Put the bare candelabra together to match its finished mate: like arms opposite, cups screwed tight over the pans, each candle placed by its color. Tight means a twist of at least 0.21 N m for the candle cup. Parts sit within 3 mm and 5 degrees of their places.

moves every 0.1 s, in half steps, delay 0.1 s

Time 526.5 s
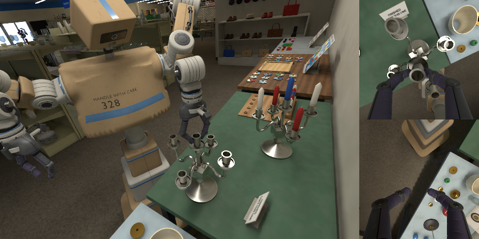C531 R380593344501600500598499480036t500473646i500526646e328513354 L501592368499600501408500460024t500517646i500477646e504498425

L501498504499596499500
L501498504500592500500
L501498504500576500500
L501498504500552500500
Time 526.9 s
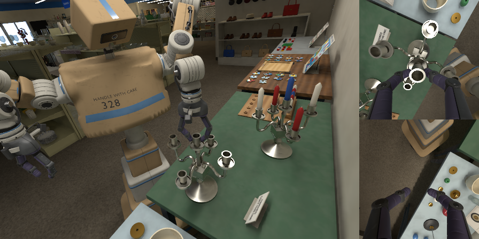C531 R381593344501600500598499480036t500473646i500526646e328513354 L501592369500600500403500524024t500517646i500477646e504497425

L501498504500526500500
hold
L500498503499502501500
hold
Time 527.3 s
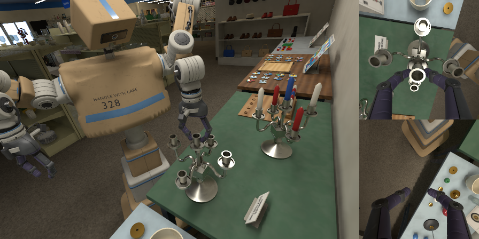C531 R381593344501600500598499480036t500473646i500526646e328513354 L501592369500600500409500540024t500517646i500477646e504497425

L500498503500500500500
hold
hold
Lt500494498i500509498
